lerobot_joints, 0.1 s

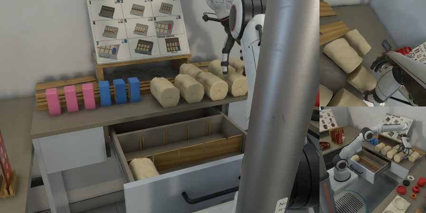R joints 20 42 52 -63 108 30, 655 -311 221, -26 20 -95, 0 -98 -21, 85, tips 21 14 177, 34 119 178, 9 120 178, -14 57 94, -31 55 85. Torso joints 390. Base. Camera -231 335 583, 85 -30 -44, -34 -94 -1
{"j1.pos": 20.0, "j2.pos": 42.2, "j3.pos": 51.6, "j4.pos": -63.0, "j5.pos": 108.4, "j6.pos": 30.2, "grip.pos": 62, "thumb_x.pos": 20.9, "thumb_y.pos": 13.6, "thumb_z.pos": 176.8, "index_x.pos": 33.5, "index_y.pos": 119.1, "index_z.pos": 178.0, "middle_x.pos": 8.7, "middle_y.pos": 119.8, "middle_z.pos": 177.8, "ring_x.pos": -14.2, "ring_y.pos": 57.1, "ring_z.pos": 94.1, "little_x.pos": -30.5, "little_y.pos": 55.3, "little_z.pos": 84.6, "t1.pos": 390.0, "forward.pos": 0.0, "left.pos": 0.0, "turn_left.pos": 0.0}

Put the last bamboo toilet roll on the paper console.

{"j1.pos": 20.5, "j2.pos": 40.2, "j3.pos": 51.6, "j4.pos": -64.1, "j5.pos": 110.6, "j6.pos": 27.6, "grip.pos": 62, "thumb_x.pos": 20.9, "thumb_y.pos": 13.3, "thumb_z.pos": 176.8, "index_x.pos": 33.5, "index_y.pos": 119.3, "index_z.pos": 178.0, "middle_x.pos": 8.7, "middle_y.pos": 120.1, "middle_z.pos": 177.8, "ring_x.pos": -14.2, "ring_y.pos": 57.1, "ring_z.pos": 94.2, "little_x.pos": -30.2, "little_y.pos": 55.3, "little_z.pos": 84.3, "t1.pos": 390.0, "forward.pos": -0.2, "left.pos": 0.0, "turn_left.pos": 0.0}
